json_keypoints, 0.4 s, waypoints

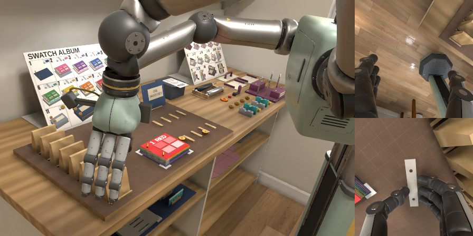R 624 14 41, 0 0 -100, 83 55 0, 15, tips 0 -17 144, 23 15 146, 0 15 146, -23 15 146. L 494 404 269, 0 0 -100, 0 -100 0, 126, tips 0 76 145, 23 -74 147, 0 -74 147, -23 -74 147. Base. Camera 355 875 610, 8 -90 -43, -98 -16 14
{"right": {"points": [623.9, 13.9, 160.9, 609.2, 4.5, 41.0, 638.0, 23.6, 40.9], "thumb": [0.0, -17.1, 144.4], "index": [23.0, 15.2, 146.3], "middle": [0.0, 15.1, 146.0], "ring": [-23.0, 14.9, 146.2]}, "left": {"points": [494.6, 404.1, 388.6, 494.3, 330.8, 268.7, 494.3, 476.9, 268.5], "thumb": [0.0, 75.7, 144.9], "index": [23.0, -74.1, 146.5], "middle": [0.0, -74.1, 146.5], "ring": [-23.0, -74.1, 146.5]}, "base": [0.0, 0.0, 0.000]}

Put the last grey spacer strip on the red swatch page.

{"right": {"points": [622.8, 14.8, 151.8, 608.0, 5.4, 31.9, 636.7, 24.2, 31.7], "thumb": [0.0, -16.5, 144.4], "index": [23.0, 15.3, 146.3], "middle": [0.0, 15.2, 145.9], "ring": [-23.0, 14.3, 146.2]}, "left": {"points": [494.7, 404.0, 388.6, 494.3, 330.7, 268.7, 494.3, 476.8, 268.5]}, "base": [0.1, 0.0, 0.000]}
